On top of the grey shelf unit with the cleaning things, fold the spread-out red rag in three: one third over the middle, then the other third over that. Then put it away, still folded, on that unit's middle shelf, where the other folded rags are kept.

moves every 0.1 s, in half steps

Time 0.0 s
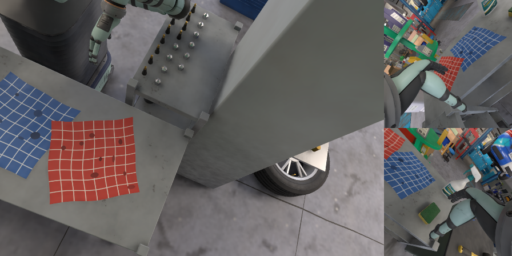C564 R386668390501600500465500406081t513490603i518589604m503590605e324616440 L482672374499600500534500594081t513510603i518411604m503410605e538671432

R499498503 L499496503
R499490504 L499490504
R500476506498500501500e505480507 L500478506498500501500e503476508
R501462508e507460514 L501462508e505454515
R501450508e508450518 L499448511e505440515
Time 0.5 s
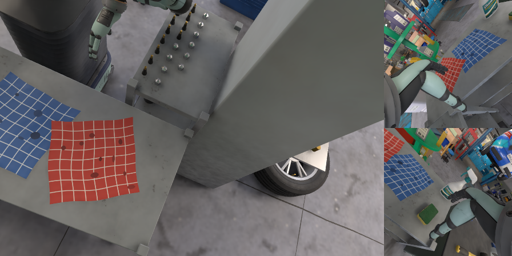C564 R386662391500600499465500406081t513490603i518589604m503590605e325611442 L482666375499600499534501594081t513510603i518411604m503410605e539666434

R500446506e508454516 L500446506e502440506
R499454503e506458513 L499452503e501448504
R497462499e505460509 L497460499e502452506
R497460499e506458511 L497460499e502452506
R499460503e506458511 L499458503e502452506
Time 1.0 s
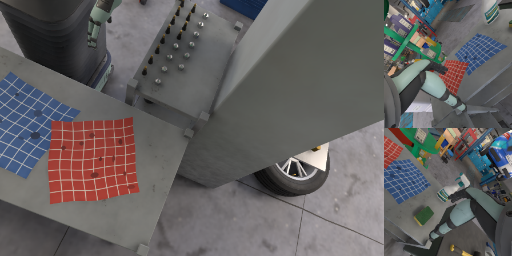C564 R386650391500600500465500406081t513490603i518589604m503590605e327599447 L482654375499600500534501594081t513510603i518411604m503410605e539651435

R498460505e505460509 L499458504e502454506
R497460503e505462507 L497460503e501454504
R497462499e506462506 L496462501e501454502
R497470497e506464504 L497468499e501458504
R497482499e504470501 L497478499e503466503
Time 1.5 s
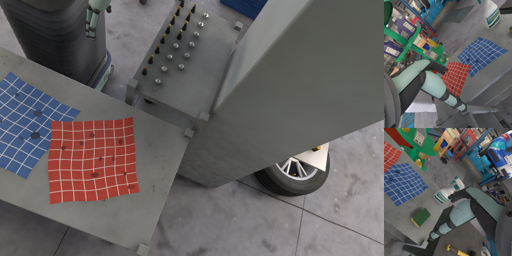C564 R386640391500600500465500406081t513490603i518589604m503590605e328588449 L482645375499600500534501594081t513510603i518411604m503410605e540639437

R498494501502500499500 L498490501500500500500e502488499
L498498501
L498498501
hold
hold
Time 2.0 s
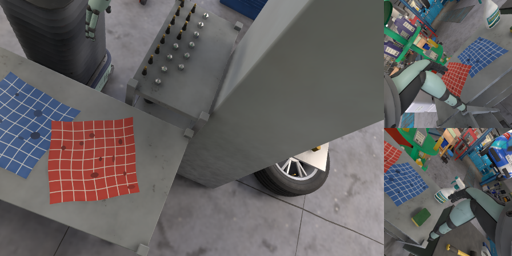C564 R386641390501600501465501406081t513490603i518589604m503590605e329586449 L481645374499600500535500594081t513510603i518411604m503410605e540637436

hold
L503498501500498500500
L506504494503492503500
L512510485505486507500e500514494
L516518478507480508500e500524487
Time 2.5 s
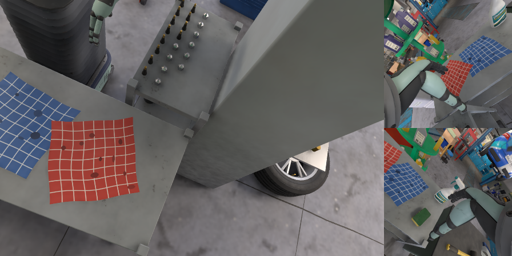C564 R386641391501600501465501406081t513490603i518589604m503590605e329586449 L484647372495600502527499596081t513510603i518411604m503410605e540638436

L519526468508474512500e500526487
L522536461511468513500e499530484
L524546458513462514500e493534475
L522556452515460514500e492538471
R497496503e502502499 L516566448515458512500e488542466
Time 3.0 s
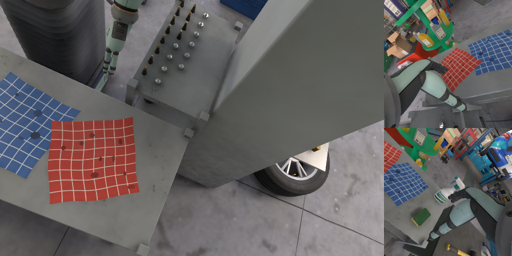C564 R386641391501600501465501406081t513490603i518589604m503590605e329586449 L489661359480597512495487599081t513510603i518411604m503410605e539647430

Re500498500 L508574444516456509500e484542459
L499582443517456507500e477542451
L492586446516458503500e471542447
L484586446515460499500e469536447
L476582449511462494500e463528443
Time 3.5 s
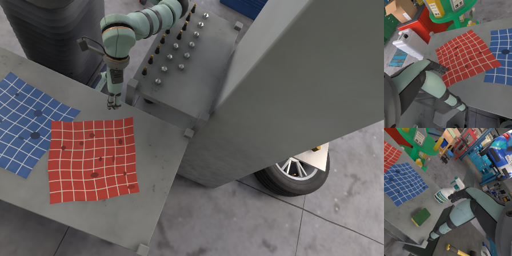C564 R386640390500600500465501406081t513490603i518589604m503590605e328586449 L487685344471594518458471586081t513510603i518411604m503410605e532657417

L470576451507464489500
L468568456504468486500e457514443
L469556460500472481500e456506445
L470544462497474478500e454500446
L475532464492478477500e456494452
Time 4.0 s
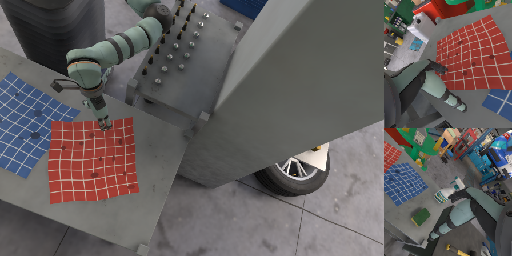C564 R386640390500600501465501406081t513490603i518589604m503590605e329586449 L480702331482597513432478570081t513510603i518411604m503410605e521660401

L481520469488482479500e458492457
L484510472486484479500e462490464
L488504477487488481500e469490473
L492498482488492485500e476490479
L495496487492494490500e480496484
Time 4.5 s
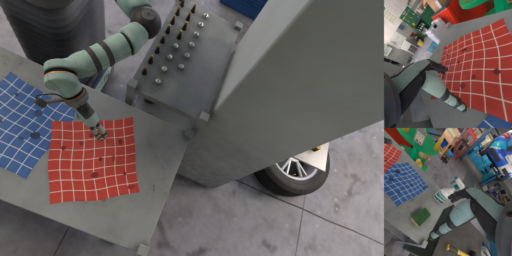C564 R386640390501600501465501406081t513490603i518589604m503590605e329586449 L477705323498600502422497563081t513510603i518411604m503410605e512657393

L497496492494496494500e489498491
hold
hold
hold
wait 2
L498492505
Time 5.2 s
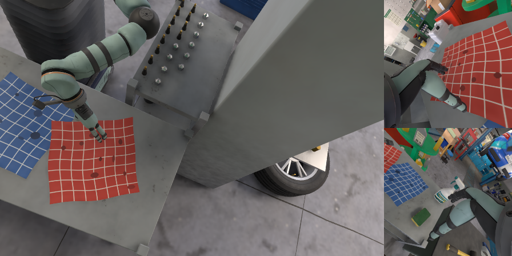C564 R386640390501600501465501406081t513490603i518589604m503590605e329586449 L477705322500600500421500562081t513510603i518411604m503410605e511656392

hold
L498492505
hold
L499496503
hold
L498510501
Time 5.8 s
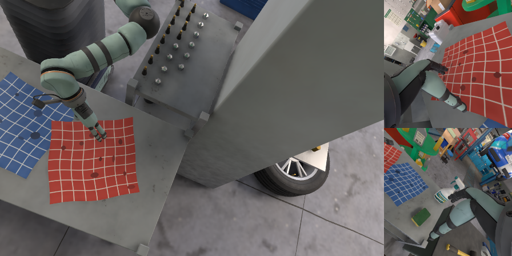C564 R386640390501600501465501406081t513490603i518589604m503590605e329586449 L477705323500600500421500562081t513510603i518411604m503410605e511656392

L499536498499500498500
L499550498
L499546498497500499500
L498534501
L499526503
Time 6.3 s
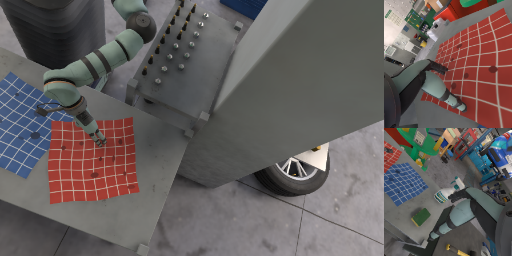C564 R386640390501600501465501406081t513490603i518589604m503590605e329586449 L477716321501600499421501562081t513510603i518411604m503410605e509662391

L499514503
L499504504
hold
R500498500
hold
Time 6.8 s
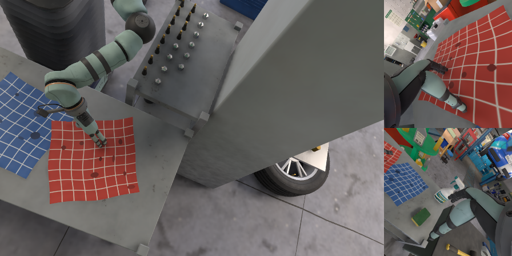C564 R386640391501600500465501406081t513490603i518589604m503590605e329586449 L477718321501600499421502562081t513511603i518411604m504410605e509663392

L500504506502502499500
L504502511502508499500
L509502520500512500500
L514500527500516500500m499502501
L516500533500522500500t499498501
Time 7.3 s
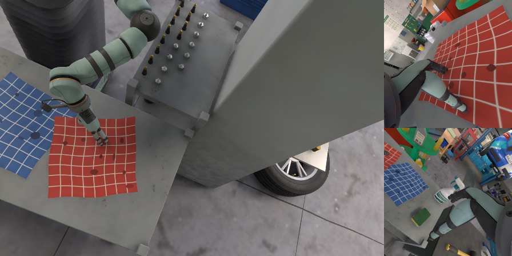C564 R386640390501600501465501406081t513490603i518589604m503590605e329586449 L478718325501600499427502568081t513512603i518411604m504409605e513661395

L519502538500524500500
L518502540500526500500
L517502538502526499500
L516502535502522499500
L514502529500518500500
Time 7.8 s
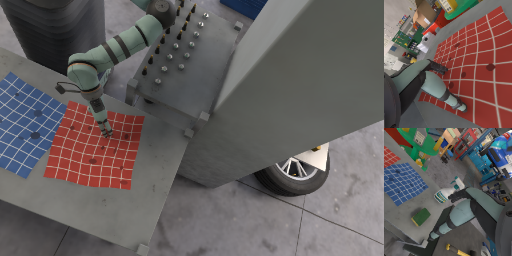C564 R386640391501600501465501406081t513490603i518589604m503590605e329586449 L483718334501600498444502583081t513511603i518411604m503410605e523655404

L510502524500516500500m500502501
L508502518502512499500t499498501
L505502513t498498501
L503502508500502500500m500503500
hold
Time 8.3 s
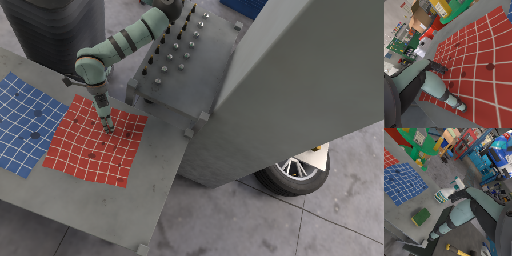C564 R386640391501600501465501406081t513490603i518589604m503590605e329586449 L485718337501600498452502587081t513510603i518411604m503410605e527651407

hold
hold
L499488504t500490501i500505501m500506500
L498472505t500484501i500511501m500511500
L489458510t501485501i500512501m500512500
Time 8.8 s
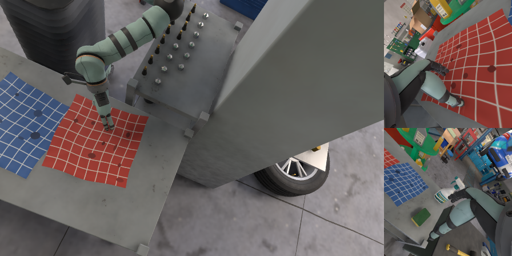C564 R386640390500600501465501406081t513490603i518589604m503590605e329586449 L485714338501600498452502587068t512499604i518419606m503418605e527649407

L474456522t500488500i500511500m500512500
L454468537503490497500t500487500i500511500m500512500
L436484548506480492500t500494500i500511500m500512500
L428492548507476489500t500494500i500510500m500510500
L431492545507478489500t500496500i500505500m500505500
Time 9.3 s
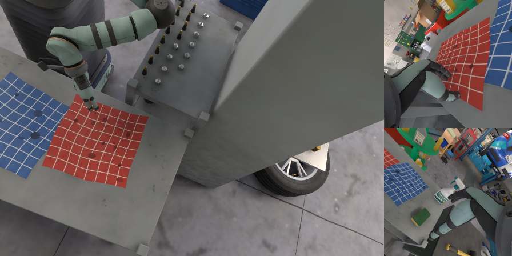C564 R386640390500600501465501406081t513490603i518589604m503590605e329586449 L470709348506600503440502580038t512486605i518435606m503436605e521652401

L457494530506488494500i500504500m500503500
L485496512503496497500t501491498i500508498m500503499
Lt500499500i500501500m500501500
hold
L499500503
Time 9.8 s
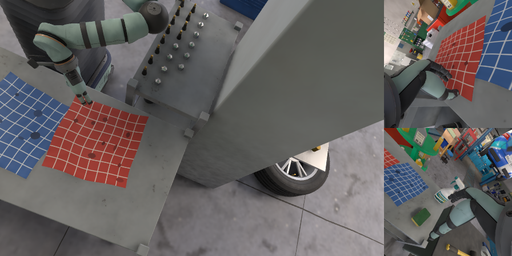C564 R386640391500600500465501406081t513490603i518589604m503590605e329586449 L467709351509600505437502578032t513482604i518438605m503438605e517654396

L498522505
L498542507
L499540504
L499528504
L499512504
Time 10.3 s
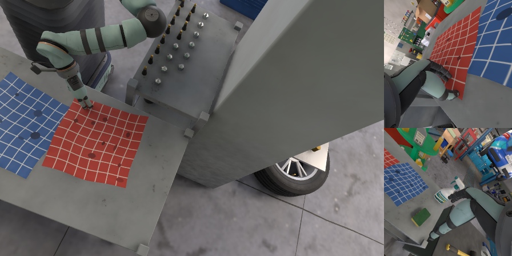C564 R386640390501600501465501406081t513490603i518589604m503590605e329586449 L467717351509600505437502578033t512483604i518438606m503438605e516659397

hold
hold
Lt500502500
L501504502t500498500i500504500m500503500
L500504500t500496500i500506500m500505500
L502504499
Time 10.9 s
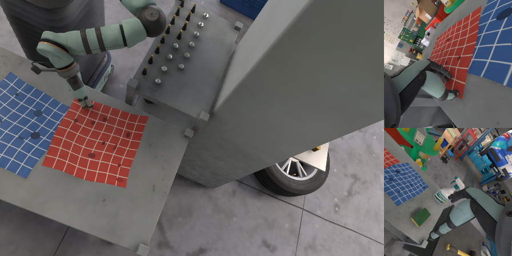C564 R386640391501600501465501406081t513490603i518589604m503590605e329586449 L467717351509600505437502578030t512482604i517440606m503440605e516659397

L502504499t501496500i500506500m500505500
L504504499500500500500t501496500i500506500m500505500
Lt501496500i500506500m500505500
L502504499t501496500i500506500m500505500
L504504499499500498500t500496500i500506500m500505500
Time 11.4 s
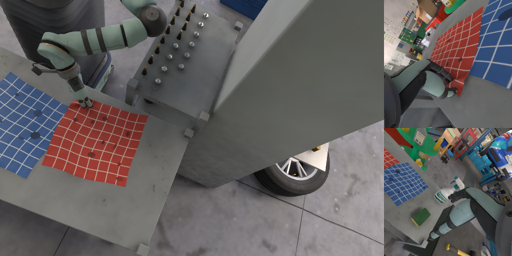C564 R386640391501600500465501406081t513490603i518589604m503590605e329586449 L468717350509600504437502578017t512477604i517448606m503447605e516659397

Lt500496500i500506500m500505500
L503504501499500498500t500496500i500506500m500505500
L502504499497500499500t501496500i501506500m500505500
L502504499t501496500i501506499m500505500
L502504499499500498500t501496500i500506499m500505500
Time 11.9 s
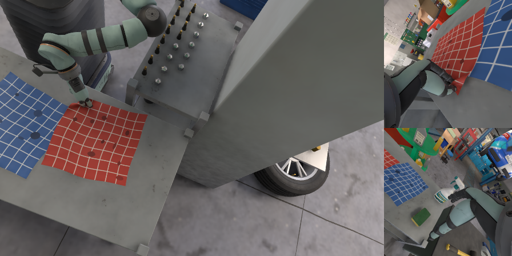C564 R386640391501600500465501406081t513490603i518589604m503590605e329586449 L469717349510599502437505578003t512471604i518457606m503455605e516659397

L502502499t500496501i500505499m500505500
L501500502t500495500m500506500
L501498502t501494500
L501496502t501493498i499504498m500504498
L497490499501500502500t501487496i499508497m501505497
